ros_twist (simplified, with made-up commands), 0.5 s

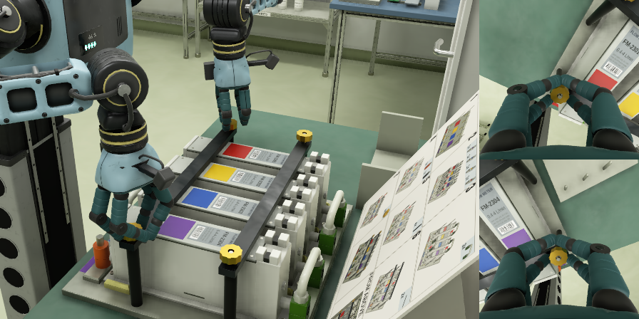R 364 -333 154, 7 -3 -100, -42 -91 -1, 0, tips 19 -9 126, 19 1 124, -19 18 130, -19 -20 131. L 360 59 154, 7 4 -100, 49 -87 0, 0, tips 19 8 126, 19 -3 124, -19 -16 130, -19 18 130. Base. Camera 710 -896 636, -29 82 -49, 94 35 3

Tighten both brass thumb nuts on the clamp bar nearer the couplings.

right_twist: {linear: {x: 0.005, y: 0.001, z: 0.035}, angular: {x: 0.00, y: 0.00, z: 0.00}}
right_gripper: {position: 0.042}
right_thumb: {thumb_x: 0.000, thumb_y: -0.035, thumb_z: 0.010}
right_index: {index_x: 0.000, index_y: 0.048, index_z: 0.014}
right_middle: {middle_x: 0.000, middle_y: 0.055, middle_z: 0.019}
right_ring: {ring_x: 0.000, ring_y: -0.056, ring_z: 0.020}
left_twist: {linear: {x: 0.008, y: 0.002, z: 0.035}, angular: {x: 0.00, y: 0.00, z: 0.00}}
left_gripper: {position: 0.042}
left_thumb: {thumb_x: 0.000, thumb_y: 0.036, thumb_z: 0.009}
left_index: {index_x: 0.000, index_y: -0.048, index_z: 0.015}
left_middle: {middle_x: 0.000, middle_y: -0.056, middle_z: 0.018}
left_ring: {ring_x: 0.000, ring_y: 0.058, ring_z: 0.017}
cmd_vel: {linear: {x: 0.001, y: 0.000}, angular: {z: 0.001}}
